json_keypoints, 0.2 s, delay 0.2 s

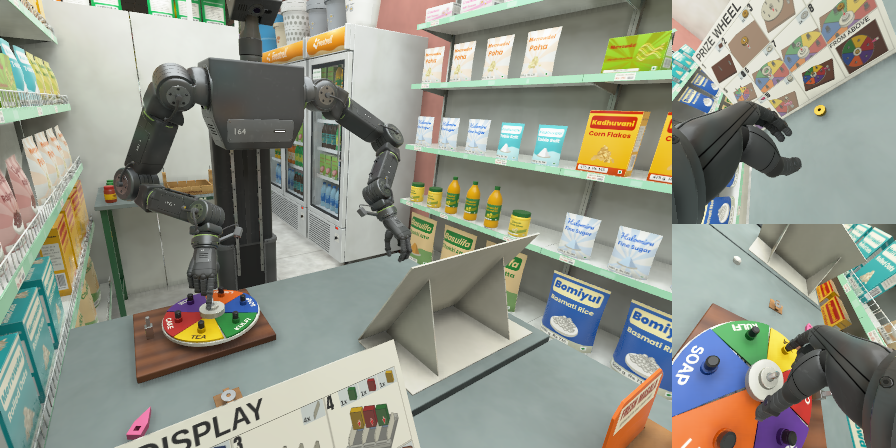R 317 -208 94, 0 0 -100, 94 -34 0, 60, tips 13 -10 103, 13 89 104, 5 37 64, -8 34 56, -18 33 50. L 379 320 122, 0 0 -100, -97 -26 0, 31, tips 13 -17 105, 20 -61 106, 6 -61 106, -9 -34 56, -18 -33 50. Base. Camera 1103 -332 540, -81 49 -32, 51 86 3
{"right": {"points": [316.8, -207.8, 214.1, 279.3, -193.8, 94.1, 354.7, -221.3, 94.2], "thumb": [12.9, -10.1, 103.3], "index": [13.1, 88.9, 103.9], "middle": [5.3, 36.8, 64.0], "ring": [-8.4, 33.9, 55.6], "little": [-18.2, 32.8, 50.2]}, "left": {"points": [378.5, 319.9, 241.5, 353.7, 313.5, 121.5, 403.4, 326.8, 121.6], "thumb": [12.7, -17.2, 104.7], "index": [20.4, -60.9, 105.8], "middle": [5.9, -61.5, 105.7], "ring": [-8.6, -33.7, 55.6], "little": [-17.6, -33.0, 50.1]}, "base": [0.0, 0.0, 0.000]}

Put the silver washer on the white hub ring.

{"right": {"points": [338.5, -209.5, 229.0, 308.7, -200.1, 109.0, 368.4, -218.7, 109.0], "thumb": [12.9, 4.0, 96.9], "index": [13.0, 76.4, 100.0], "middle": [5.4, 36.5, 63.1], "ring": [-8.4, 33.9, 55.9], "little": [-18.0, 33.1, 50.5]}, "left": {"points": [378.6, 319.7, 241.6, 354.0, 313.4, 121.6, 403.2, 326.6, 121.6], "thumb": [13.4, -17.1, 104.5], "ring": [-8.6, -33.7, 55.5], "little": [-17.3, -33.0, 50.3]}, "base": [-0.1, 0.0, 0.000]}
